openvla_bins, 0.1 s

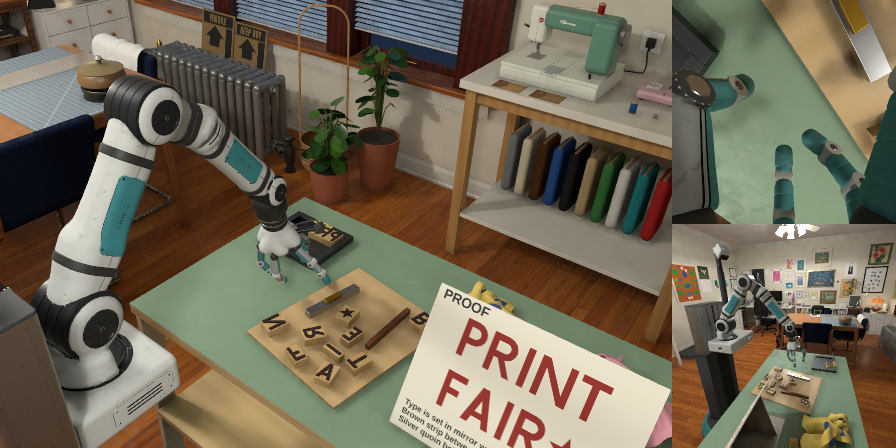R -120 111 1563, 12 75 65, -74 50 -44, 54, tips 0 -53 147, 111 -36 129, 15 21 147, -16 21 147, -111 -36 129. Base. Camera 1044, 1 -83 -56

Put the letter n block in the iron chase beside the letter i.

122 142 109 126 130 132 88 128 128 128 128 128 128 128 128 128 128 128 128 128 128 128 128 128 128
